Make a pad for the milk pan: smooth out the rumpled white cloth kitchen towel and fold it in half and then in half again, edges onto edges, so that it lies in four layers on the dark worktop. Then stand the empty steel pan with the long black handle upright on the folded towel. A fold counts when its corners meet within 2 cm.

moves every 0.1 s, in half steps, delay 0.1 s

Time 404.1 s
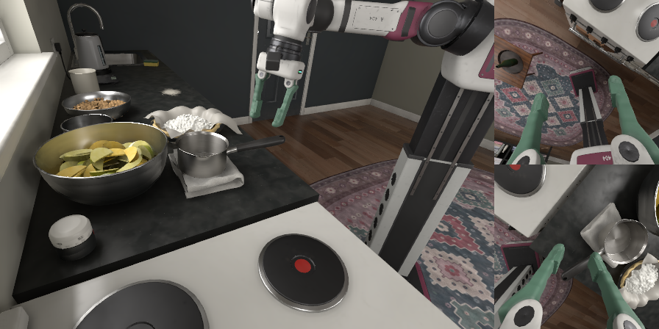C531 R513552386482598490418491556042e546502446 L629506310500600500404500530100e674470346

hold
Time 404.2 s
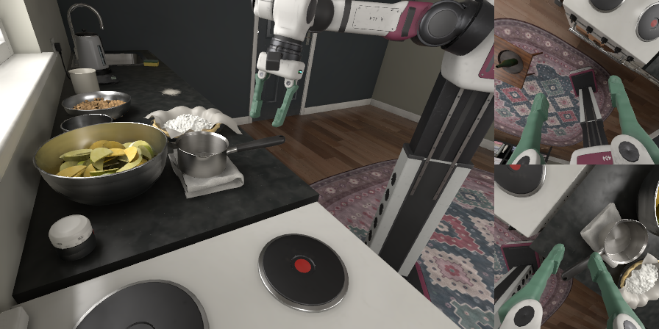C531 R513552386482598490418491556042e546502446 L629506310500600500404500530100e674470346

done
